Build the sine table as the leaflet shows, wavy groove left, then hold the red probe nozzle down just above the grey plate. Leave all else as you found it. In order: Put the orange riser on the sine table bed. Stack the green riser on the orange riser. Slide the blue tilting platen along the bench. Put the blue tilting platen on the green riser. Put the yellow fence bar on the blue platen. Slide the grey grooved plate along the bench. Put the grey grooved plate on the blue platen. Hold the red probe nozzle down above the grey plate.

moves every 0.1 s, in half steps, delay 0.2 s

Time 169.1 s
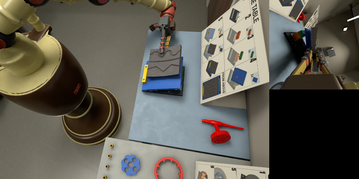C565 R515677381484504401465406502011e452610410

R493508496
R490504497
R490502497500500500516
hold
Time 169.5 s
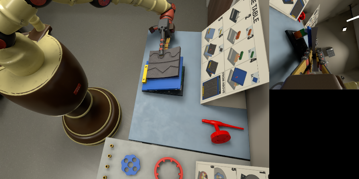C565 R514680381484503401466406503011e452612410

R496496500
hold
hold
hold
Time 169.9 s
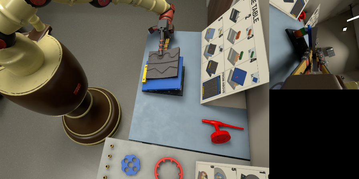C565 R513681381484503401466406503011e451612410

hold
hold
R497496505
R502496523
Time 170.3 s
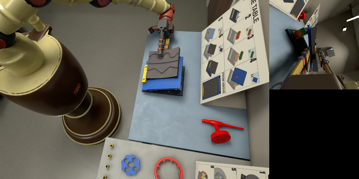C565 R513681381484503401466406503027e451613410

R507496544504500500500
R512498556511496497500e514494539
R511500548516492495500e511476535
R507504522518492496500
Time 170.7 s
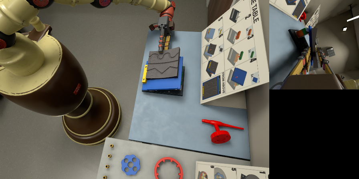C565 R515681387484504401466406501027e451615413

R500508491515494497500
R495506470
R492500462
R491498460
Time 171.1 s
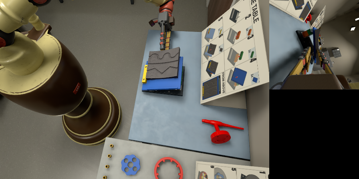C565 R516683390489515402464407490027e452607416

R491498460
R491498464
R491498469
R494496477
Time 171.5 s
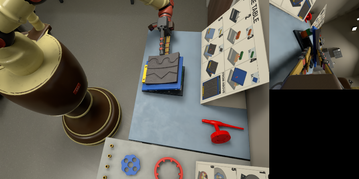C565 R515683383489515402463407490027e453603413

R495496484
hold
hold
hold
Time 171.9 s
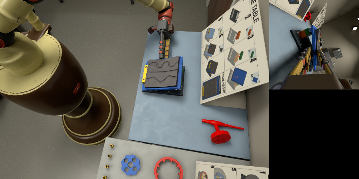C565 R515683378489515402463407490027e453601411

hold
hold
R496494498
R495494497
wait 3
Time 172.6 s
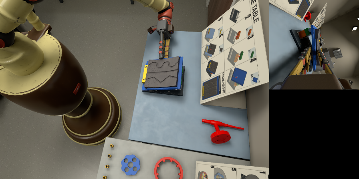C565 R514683378489515402463407490027e453600410

R497496496
R496496494
hold
hold
hold
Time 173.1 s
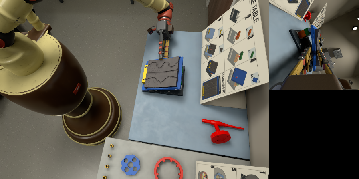C565 R514683378489515402463407490027e453600410

R501494521
R505486539503502499500
R506454541508504493500
R505420521514508485540
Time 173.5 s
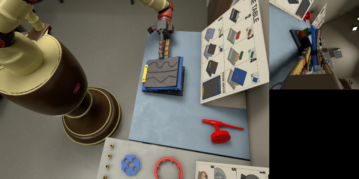C565 R514683379489515402463407490027e453601411

R504398488523510478540
R506400458527514473540
R508418428527514473540
R512438407527514473540
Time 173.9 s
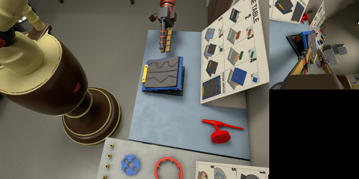C565 R516669382486528405453414482028e451588411

R514452395527514473540
R514452393528516472540
R514456395527516473540
R517460396527514473500
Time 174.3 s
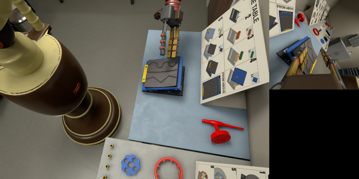C565 R519657364485547413436428472058e448565396

R523470397527514473500
R527476399528514472500
R532484402528514472500
R536490404528512472500
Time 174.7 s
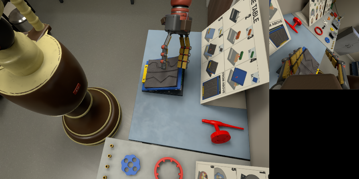C565 R522651346486563424423445468090e444551380

R539498406527512473500
R544506406527512473500
R547516407528512472500
R551524409526514471500
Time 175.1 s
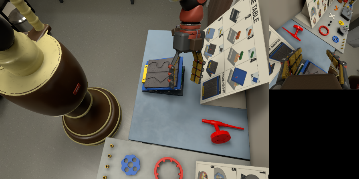C565 R531650324494580440410469468094e441545365

R555532411526514471500
R559542416526512471500
R563546417528512472500
R564548418526512471500
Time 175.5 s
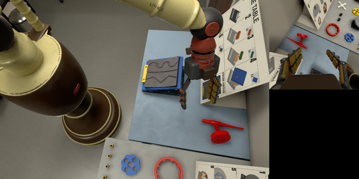C565 R542656306505590456404492474094e443548352

R563552420526512471500
R557556428525510473500
R545558447521508477500
R533556467514506482500
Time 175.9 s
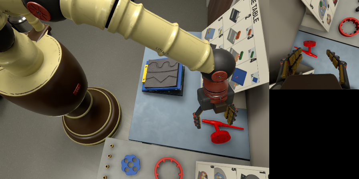C565 R555666290518594472402514484094e448557338

R515538488507504490500
Re505536494
hold
hold
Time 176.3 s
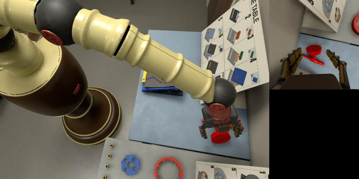C565 R562676283526594480404524490094e452567330

hold
hold
hold
R497498501
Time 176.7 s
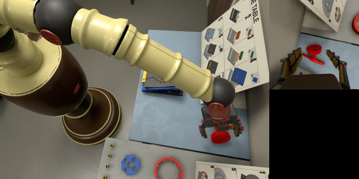C565 R561676284527594480404525489094e451568330

R497498501
hold
hold
hold
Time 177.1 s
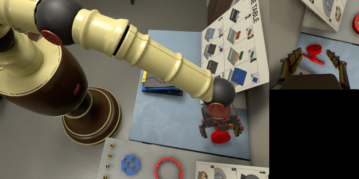C565 R561676284527594480404525489094e451568330

R502512496501498498500
R505526494501496498500
R507538490501496498500
R509536491
R506532492
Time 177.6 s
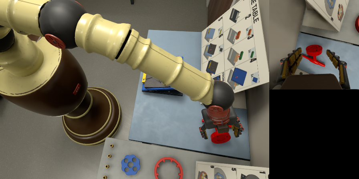C565 R563680283527594481404525488094e452570329

R505524494
R502514496
hold
hold
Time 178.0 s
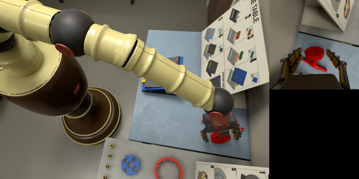C565 R565687282528594481404526487094e455577328

R496494498498500499461
hold
hold
hold
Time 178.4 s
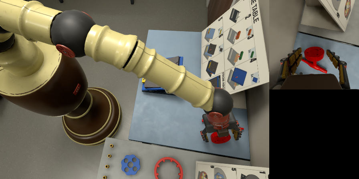C565 R565687282528594480404526487094e455577328

hold
hold
hold
hold
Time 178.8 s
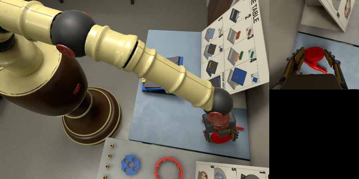C565 R565687282528594480404526487072e455577328

R496490500
R491468495501498494500
R485440494500496487500
R469420495501494476500
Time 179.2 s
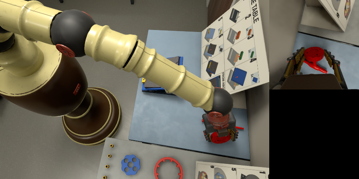C565 R565687282528594480404526487071e455577328

R455416504500492469500
R445428515500492464500
R443440523501492467500
R447454525501494471500e436456510
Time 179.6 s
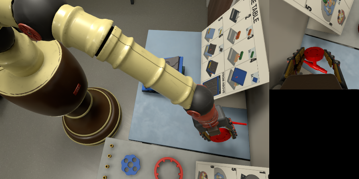C565 R559672282546587481411543482071e444561329

R453462521499494475500
R457466518501494476500
R459468519500494478500
R462470521500494478500
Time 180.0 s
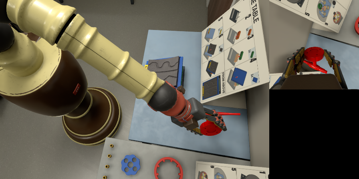C565 R549664286563576483423559479071e428550333

R466478523501496480500e439538523
R468482522500496482500e453520517
R471480521500496482500e465500511
R469484520499494484500
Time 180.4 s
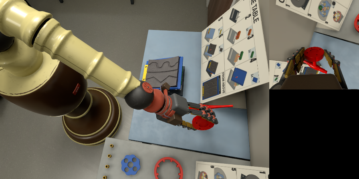C565 R542659290573567485432569477071e410559339

R472480519500494482500
R472482519501496485500
R475482519499496484500
R468480527499496479500
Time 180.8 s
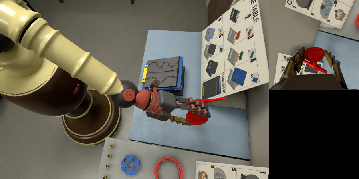C565 R536655295582556488443578474071e402558342

R456476538499494470500
R446472549500492464500
R445472555499490462500
R448480559499490462500
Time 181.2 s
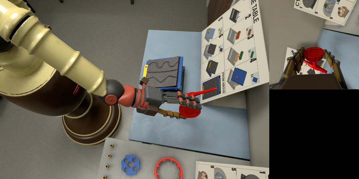C565 R529652301590543490457586472071e398553343

R452486563499490459500
R454490568499490459500
R456494572500490460500
R457498575500488460500
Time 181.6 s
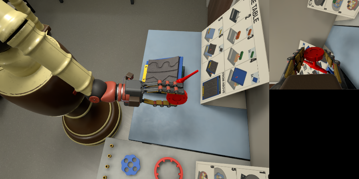C565 R520648311598521495479593470071e396551344

R459502580501488458500
R462512579500488460500
R467520573500490460500e593576485
R473532558500490464500e599584481
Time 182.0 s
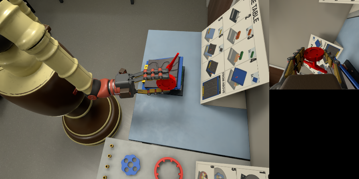C565 R511648327600491501509595469071e403557343

R483542538500492473500
R488542519500494482500e558578483
R495516506
R495506502
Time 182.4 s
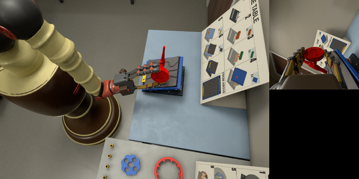C565 R507656337595470506530590469071e419572340

hold
hold
R499504502
R501510503e521516495
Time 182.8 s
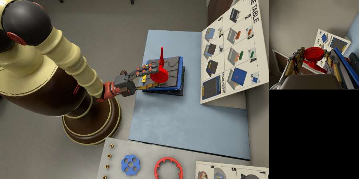C565 R506657338595468507532590469071e423576339

R499514502e526518493
R500510500e523514494
Re513512496
hold
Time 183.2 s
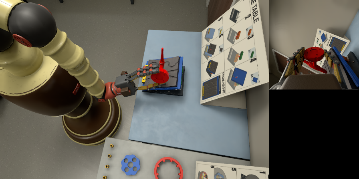C565 R507660338595468507532590469071e425578338

hold
hold
hold
hold
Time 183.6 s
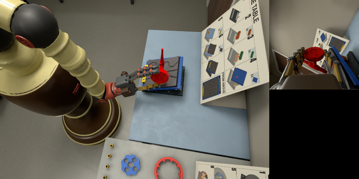C565 R507660338595468507532590469071e427579338

R496494498
R496494498
hold
R498496499501500498500
hold
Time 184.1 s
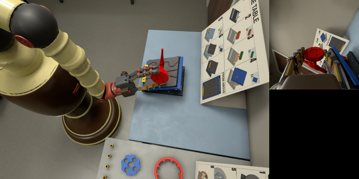C565 R506660338595469507532590469071e426578338

hold
hold
hold
hold
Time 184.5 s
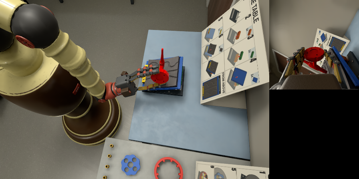C565 R507660338594468507533590470071e427579338

hold
hold
hold
hold
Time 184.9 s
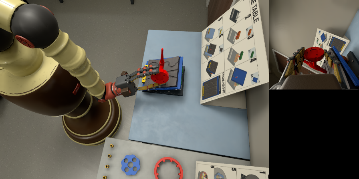C565 R507660338594468507533590470071e427579338

hold
hold
hold
hold
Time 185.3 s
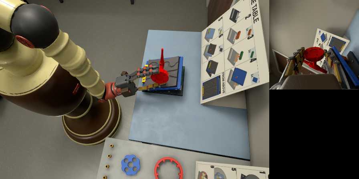C565 R507660338594468507533590470071e427579338

done
